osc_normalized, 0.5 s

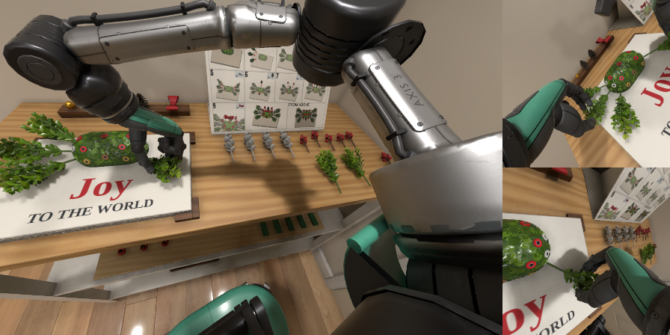R 487 -26 856, -29 13 -95, 40 -89 -24, 30, tips 15 20 124, 23 63 126, 6 67 125, -10 43 56, -22 42 51. L 594 234 921, 7 -5 -100, -76 65 -9, 22, tips 15 -28 124, 24 -65 126, 6 -65 125, -10 -40 66, -22 -39 60. Base. Head -30 36. Camera 194 -44 1161, 51 -40 -76, -48 -87 14

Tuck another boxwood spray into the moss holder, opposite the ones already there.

[0.027, 0.019, -0.008, 0.000, 0.000, 0.000, 0.69, 0.000, 0.000, 0.000, 0.000, 0.000, 0.000, 0.000, 0.000, 0.000, 0.000, 0.000, 0.000, 0.000, 0.000, 0.000, 0.000, 0.000, 0.000, 0.000, 0.000, 0.000, 0.53, 0.000, 0.000, 0.000, 0.000, 0.000, 0.000, 0.000, 0.000, 0.000, 0.000, 0.000, 0.000, 0.000, 0.000, 0.000, 0.000, 0.000, 0.000, 0.000, 0.000]
